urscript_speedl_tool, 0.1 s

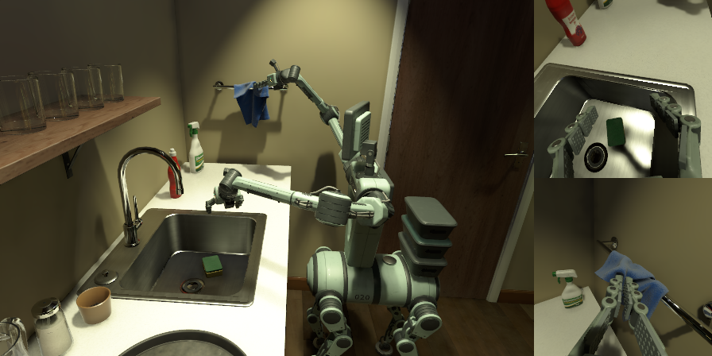R -41 229 1778, -67 30 68, 72 3 70, 4. L -157 596 1156, -20 73 66, 94 -4 33, 95. Camera 1593, 0 38 93, 100 -1 0

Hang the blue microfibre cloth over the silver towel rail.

speedl(in_tool([-0.145, -0.016, 0.032, -0.04, -0.20, -0.01]), a=5) # right
rq_move(255) # right
speedl(in_tool([0.000, 0.000, 0.000, 0.00, 0.00, 0.00]), a=5) # left
rq_move(47) # left
